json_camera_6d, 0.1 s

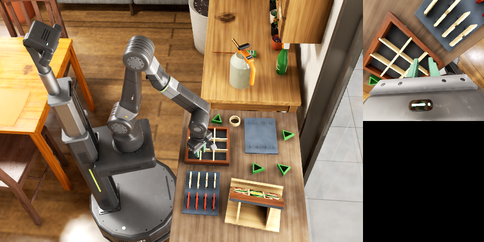R 83 140 1720, 6 60 80, -73 57 -38, 26. Base. Camera 2343, -6 -60 -79
{"arm": {"position": [0.083, 0.140, 1.720], "rotation": [0.683, 0.561, -0.467, -0.728, 0.573, -0.377], "gripper": 0.026}, "base": [0.000, 0.000, 0.000]}

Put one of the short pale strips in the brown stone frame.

{"arm": {"position": [0.075, 0.156, 1.707], "rotation": [0.560, 0.640, -0.526, -0.826, 0.473, -0.305], "gripper": 0.026}, "base": [0.000, 0.000, 0.000]}
